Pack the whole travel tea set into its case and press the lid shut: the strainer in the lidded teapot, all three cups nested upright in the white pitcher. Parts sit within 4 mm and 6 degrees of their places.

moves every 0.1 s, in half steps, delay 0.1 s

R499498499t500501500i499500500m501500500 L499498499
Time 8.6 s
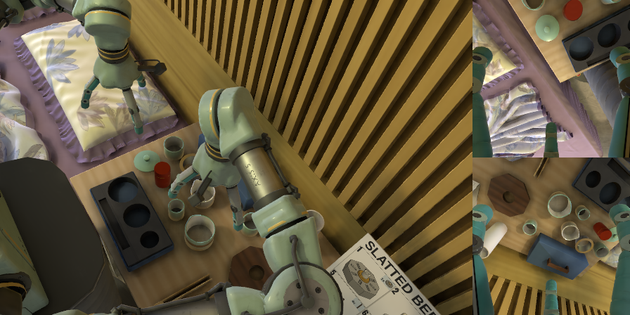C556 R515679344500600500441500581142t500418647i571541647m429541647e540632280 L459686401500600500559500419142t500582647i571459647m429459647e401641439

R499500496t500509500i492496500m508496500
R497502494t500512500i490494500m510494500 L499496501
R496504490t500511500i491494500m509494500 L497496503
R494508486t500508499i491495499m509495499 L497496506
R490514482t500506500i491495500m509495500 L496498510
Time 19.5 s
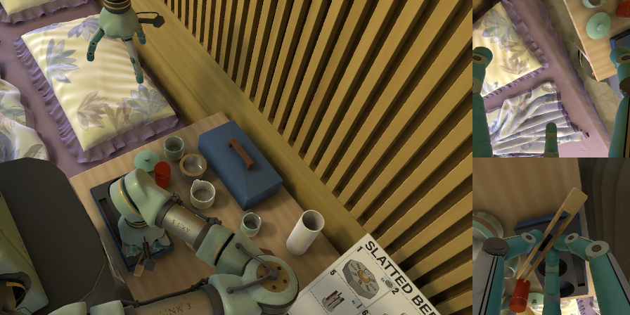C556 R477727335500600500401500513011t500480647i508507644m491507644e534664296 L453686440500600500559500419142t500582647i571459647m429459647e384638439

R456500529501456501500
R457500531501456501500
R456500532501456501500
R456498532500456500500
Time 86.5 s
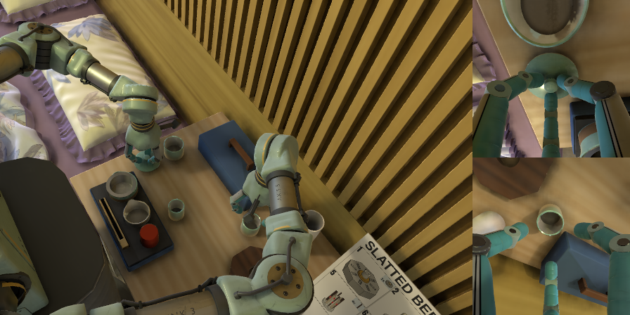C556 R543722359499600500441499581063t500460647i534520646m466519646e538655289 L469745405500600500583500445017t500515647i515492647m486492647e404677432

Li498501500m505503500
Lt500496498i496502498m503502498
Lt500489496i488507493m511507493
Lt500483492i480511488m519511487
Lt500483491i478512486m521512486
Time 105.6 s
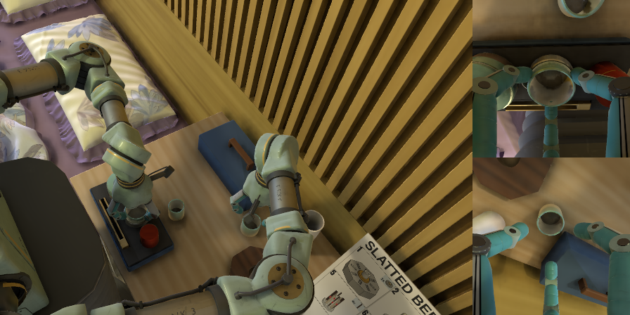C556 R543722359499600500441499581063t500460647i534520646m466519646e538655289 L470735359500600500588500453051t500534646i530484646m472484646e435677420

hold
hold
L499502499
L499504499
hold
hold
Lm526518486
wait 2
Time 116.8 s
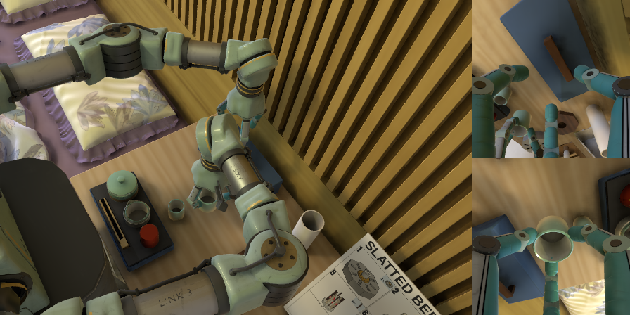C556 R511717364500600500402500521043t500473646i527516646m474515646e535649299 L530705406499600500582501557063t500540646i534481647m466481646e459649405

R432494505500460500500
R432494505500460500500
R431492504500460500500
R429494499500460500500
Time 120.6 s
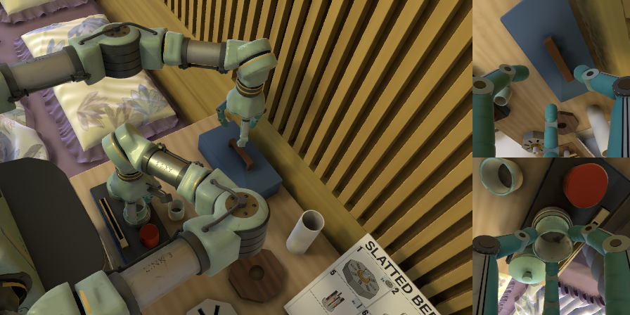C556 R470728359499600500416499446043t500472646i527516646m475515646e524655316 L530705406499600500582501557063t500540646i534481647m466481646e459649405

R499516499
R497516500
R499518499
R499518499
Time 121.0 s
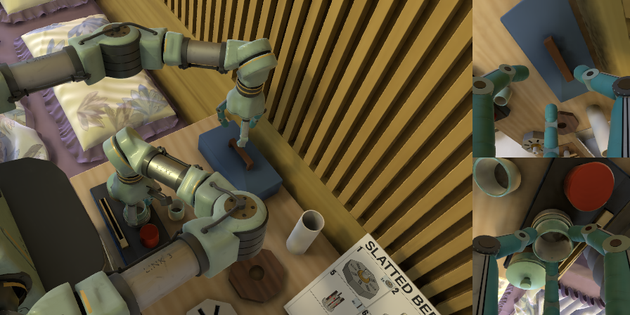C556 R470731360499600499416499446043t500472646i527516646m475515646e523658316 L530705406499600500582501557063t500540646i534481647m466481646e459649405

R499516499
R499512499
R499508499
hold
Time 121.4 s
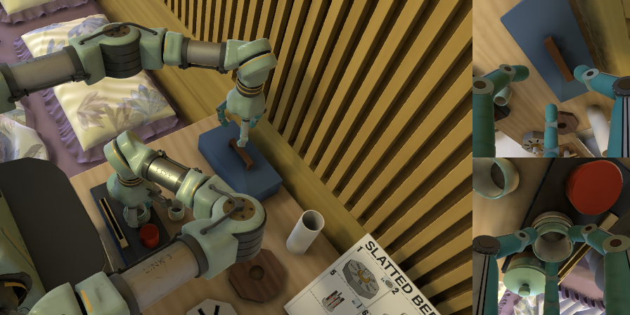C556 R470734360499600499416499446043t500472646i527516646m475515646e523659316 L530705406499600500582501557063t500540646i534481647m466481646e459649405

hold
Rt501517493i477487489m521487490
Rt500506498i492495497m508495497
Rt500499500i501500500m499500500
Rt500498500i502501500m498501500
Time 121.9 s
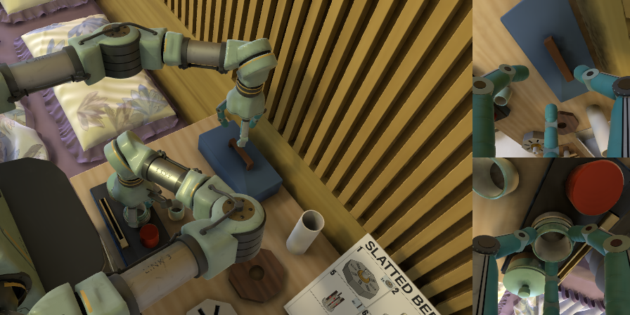C556 R470734360499600499416499446045t500471647i528516646m473516646e523659316 L530705406499600500582501557063t500540646i534481647m466481646e459649405

Rt500497500i503501500m498502500
Rt500497500i503502500m497502500
Rt500494500i503502500m496502500
Rm497501500
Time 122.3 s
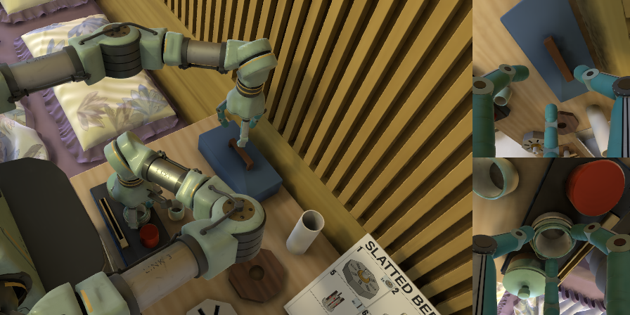C556 R470735360499600499416499446054t500467647i532518646m470518646e523660316 L530705406499600500582501557063t500540646i534481647m466481646e459649405

Ri500500501
Ri499500500
Ri499500500
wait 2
R497496497
R497492497
R499486499
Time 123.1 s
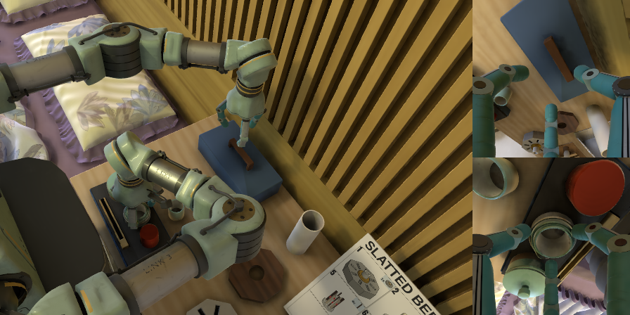C556 R470734360499600499416499446057t500463647i531518646m469518646e523660316 L530705406499600500582501557063t500540646i534481647m466481646e459649405

R499478499
R500468497
R501462499
R506456500
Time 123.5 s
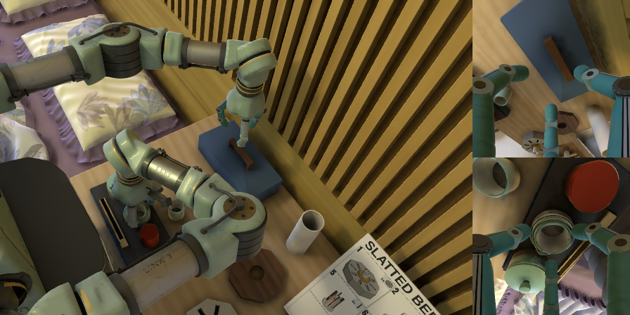C556 R470732360499600500416499446057t500463647i531518646m469518646e523658316 L530705406499600500582501557063t500540646i534481647m466481646e459649405

R511452503
R524460504
R535472507
R544484510
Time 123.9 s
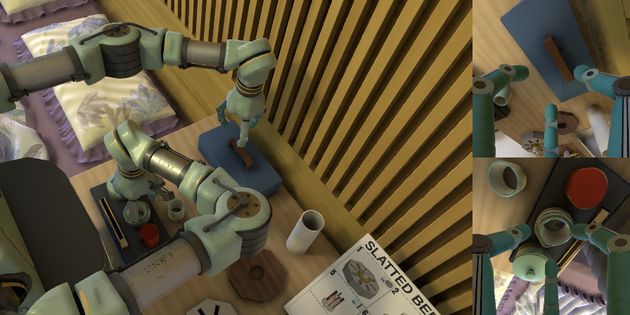C556 R473724360500600500416499446057t500463647i531518646m469518646e525652315 L530705406499600500582501557063t500540646i534481647m466481646e459649405

R548492512
R549496513
R549498513
R551498512
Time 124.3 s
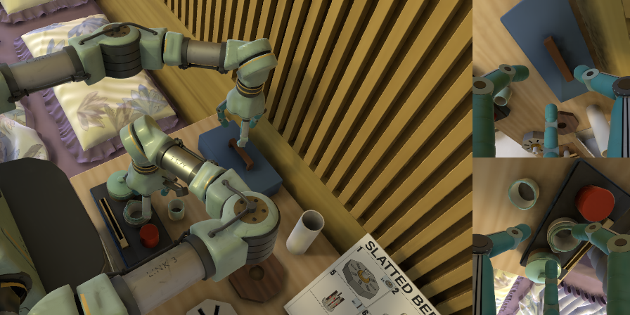C556 R480723363499600499416499446057t500463647i531518646m469518646e527650312 L530705406499600500582501557063t500540646i534481647m466481646e459649405

R551500512
R548502512
R547508513
R538520510
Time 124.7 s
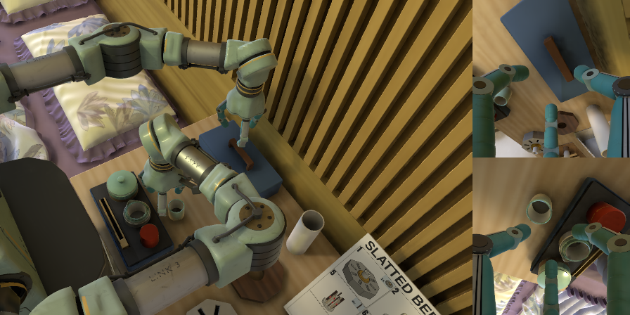C556 R489724365499600499416499446057t500463647i531518646m469518646e529650309 L530705406499600500582501557063t500540646i534481647m466481646e459649405

R527532505
R514542500
R504548499
R499548499
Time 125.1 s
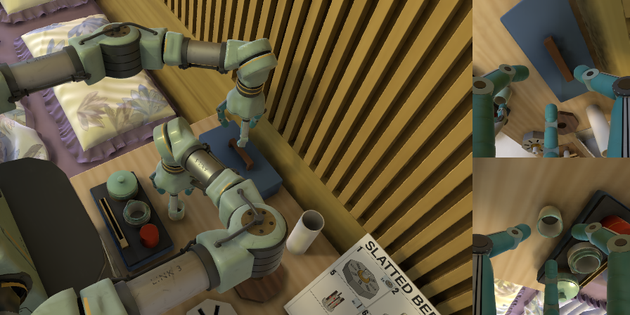C556 R493729366499600499416499446057t500463647i531518646m469518646e529654308 L530705406499600500582501557063t500540646i534481647m466481646e459649405

R497542500
R497536500
R499528499
R499520499
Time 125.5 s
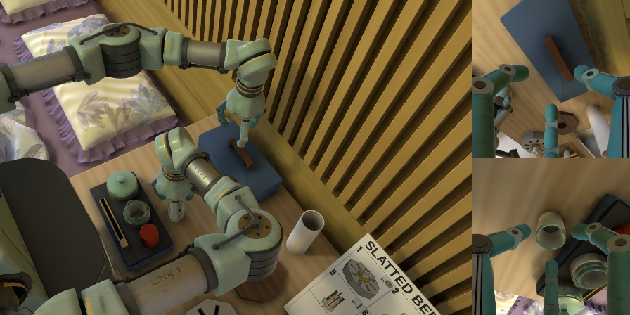C556 R493736366499600499416499446057t500463647i531518646m469518646e528658309 L530705406499600500582501557063t500540646i534481647m466481646e459649405

R499514499
hold
hold
hold
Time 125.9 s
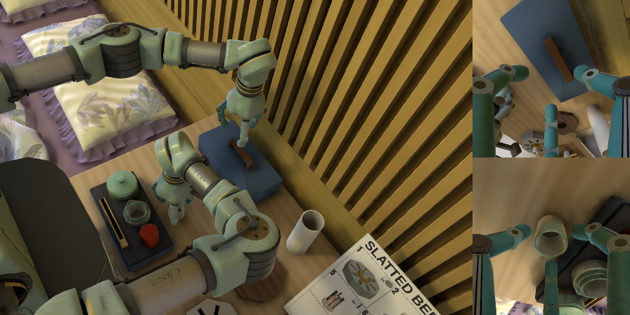C556 R493739366499600499416499446057t500463647i531518646m469518646e528660309 L530705406499600500582501557063t500540646i534481647m466481646e459649405

hold
Rt500505500i496498500m504498500
hold
Rt500505500i496498500
Rt500505500i496497500m504498500
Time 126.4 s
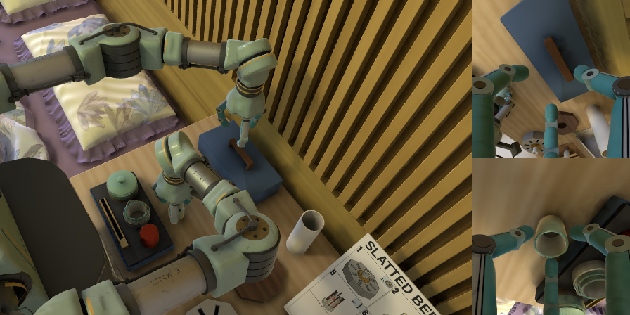C556 R493739366499600499416499446049t500468647i528517646m472516646e528660309 L530705406499600500582501557063t500540646i534481647m466481646e459649405

Rt500505500i496497500m503498500
Rt500505500i496498500m503498500
Rt500502500i496498500m503498500
Rt500499500i501500500m503498501
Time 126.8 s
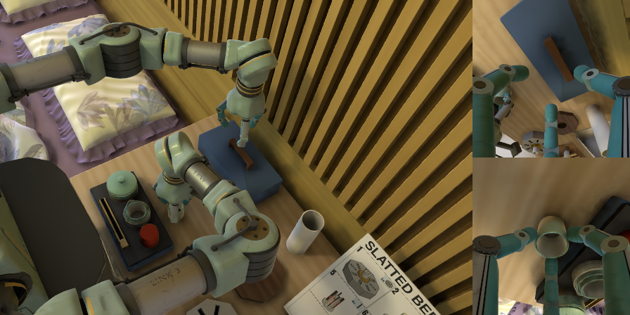C556 R493739366499600499416499446041t500472647i525515647m475515646e528660309 L530705406499600500582501557063t500540646i534481647m466481646e459649405

Rt500499500i501500500m503498501
Rm504498500
Rm505497500
Rt500505499i495497499m505497498
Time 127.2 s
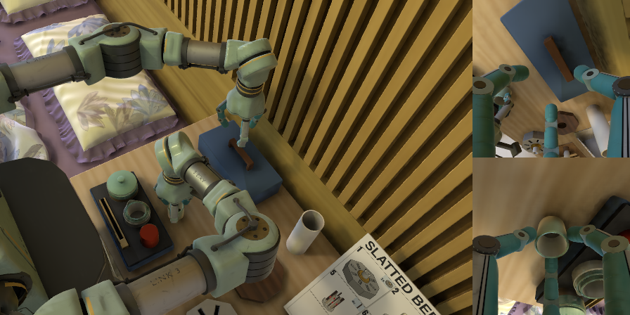C556 R493739366499600500416499446040t500471647i526515647m478513647e528660309 L530705406499600500582501557063t500540646i534481647m466481646e459649405

Rt500511496i487492495m512493494
Rt500514495i483490493m515491492
Rt500515494i481489491m518490491
Rt500516493i478488489m520489489
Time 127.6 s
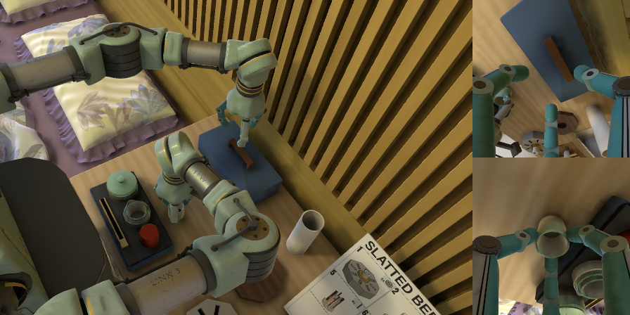C556 R493739366499600499416499446036t500473646i525514647m480511646e528660309 L530705406499600500582501557063t500540646i534481647m466481646e459649405

hold
hold
R499496499i479487490
R499492499
R499486499
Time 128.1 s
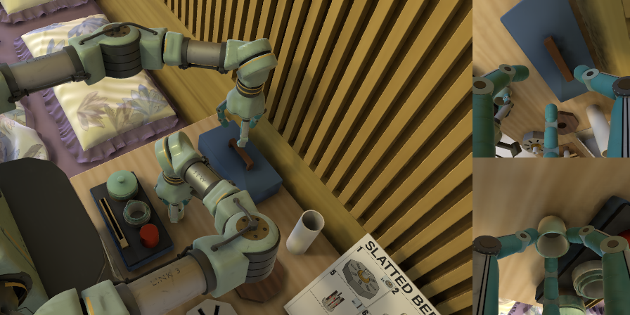C556 R493739366499600499416499446036t500474646i524515646m480511646e528660309 L530705406499600500582501557063t500540646i534481647m466481646e459649405

R500480497
R500474497
R499466496
R497458497
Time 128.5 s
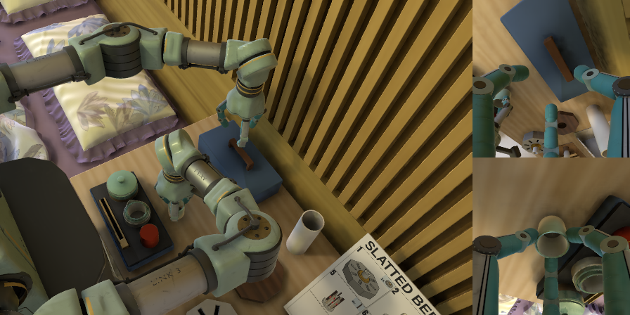C556 R493736366500600500416499446036t500474646i524515646m480511646e529657308 L530705406499600500582501557063t500540646i534481647m466481646e459649405

R497452497
R499450499
R499448499
R496448499
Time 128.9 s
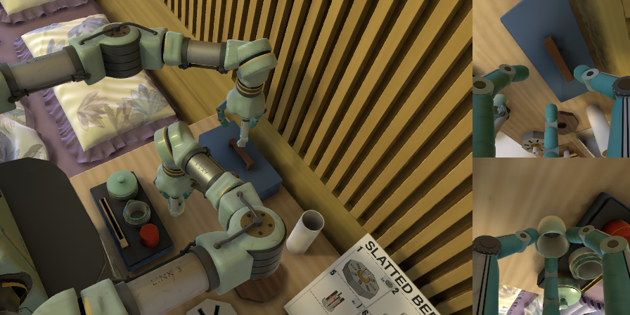C556 R493728366500600500416499446036t500474646i524515646m480511646e530652308 L530705406499600500582501557063t500540646i534481647m466481646e459649405

R493448499
R486452494
R477456491
R466466488
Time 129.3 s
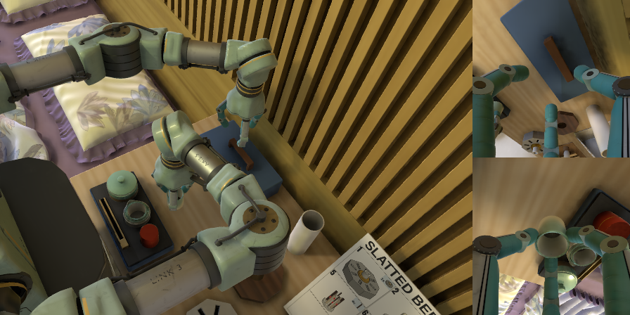C556 R492721366499600500416499446036t500474646i524515646m480511646e530647308 L530705406499600500582501557063t500540646i534481647m466481646e459649405

R459474490m520490490
R453486487
R452492488
R451496487
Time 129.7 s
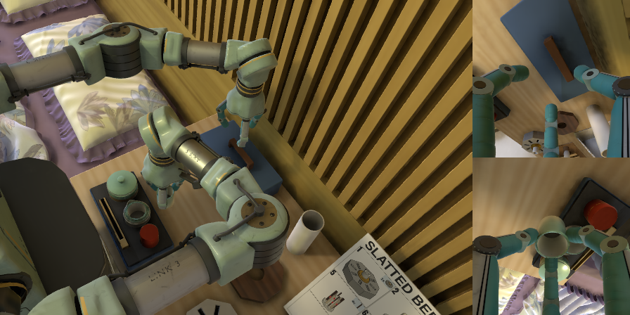C556 R485718364500600500416500446036t500474646i524515646m480511646e528646310 L530705406499600500582501557063t500540646i534481647m466481646e459649405

R449498485
R449498485
R451498484
R452498485
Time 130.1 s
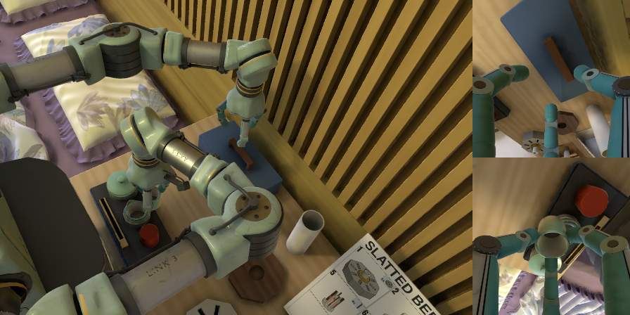C556 R477718362500600500416499446036t500474646i524515646m480511646e526647313 L530705406499600500582501557063t500540646i534481647m466481646e459649405

R452502485
R458508488
R468514490
R479518493
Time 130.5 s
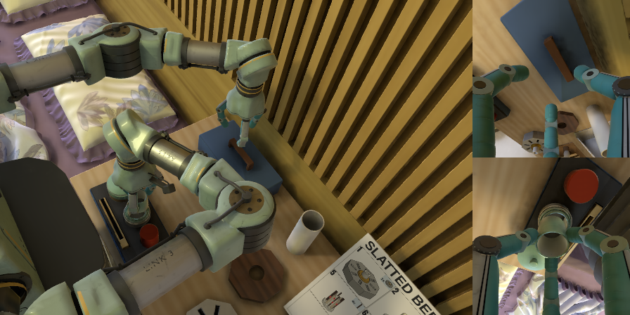C556 R471719360500600500416499446036t500474646i524515646m480511646e524648316 L530705406499600500582501557063t500540646i534481647m466481646e459649405

R489520494
R494516497
R497510497
R499504499
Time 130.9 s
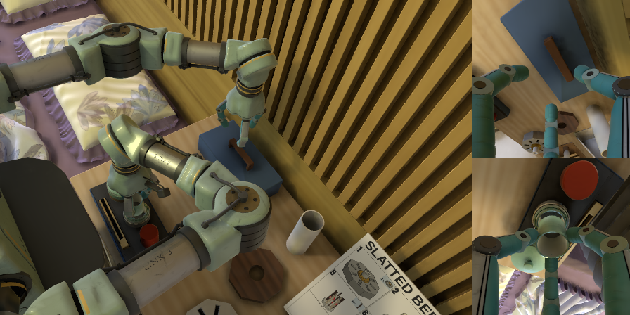C556 R469722360499600499416499446036t500474646i524515646m480511646e523651317 L530705406499600500582501557063t500540646i534481647m466481646e459649405

Ri478488489m520491490
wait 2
R501500499
R501502499
R501502499
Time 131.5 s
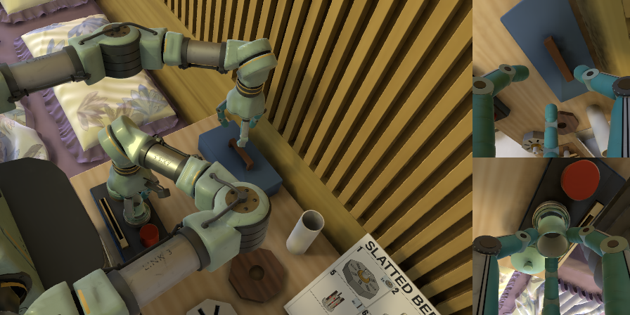C556 R469723360499600500416499446036t500474646i524515646m480512646e523651317 L530705406499600500582501557063t500540646i534481647m466481646e459649405

R501502499
R500502497
R499502499
R499506499
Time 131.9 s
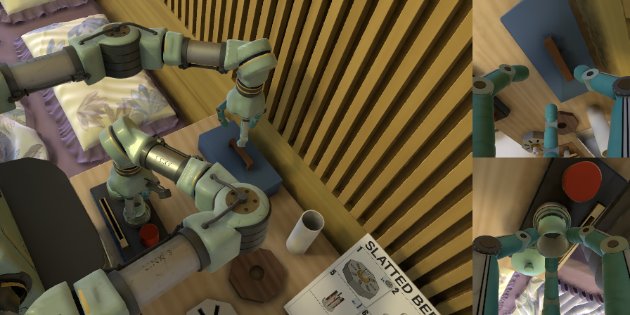C556 R469723360499600499416499446036t500474646i524515646m480512646e523652317 L530705406499600500582501557063t500540646i534481647m466481646e459649405

R499508499
R499512499
R499514499
R499516499
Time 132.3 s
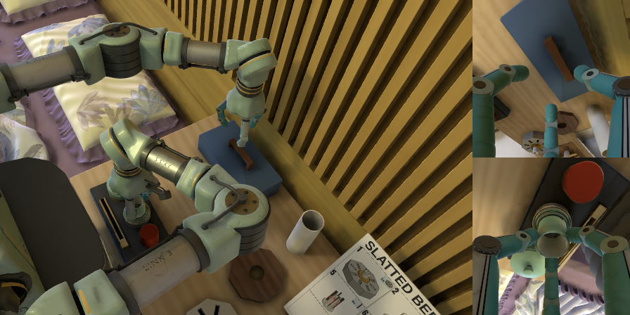C556 R469725360499600499416499446036t500474646i524515646m480512646e523653317 L530705406499600500582501557063t500540646i534481647m466481646e459649405

R499516499
R499516499
R499516499
R499518499
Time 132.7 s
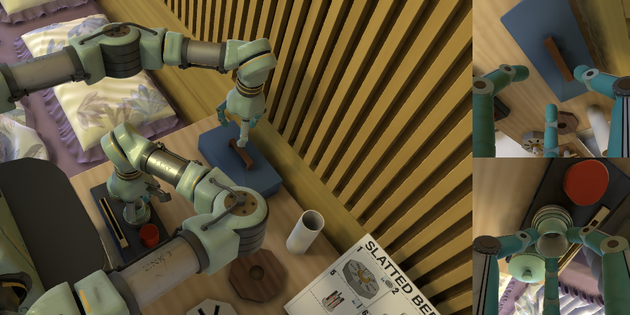C556 R469728360499600499416499446036t500474646i524515646m480512646e523656317 L530705406499600500582501557063t500540646i534481647m466481646e459649405

R497518497
R497516497
R499514499
R499510499
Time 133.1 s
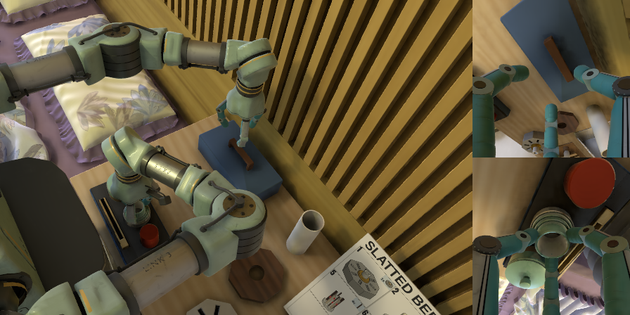C556 R469731360499600499416499446036t500474646i524515646m480512646e523658317 L530705406499600500582501557063t500540646i534481647m466481646e459649405

R499506499
hold
hold
R500500497t500512495i482490491m517493492
Rt500504499i494496498m506497498
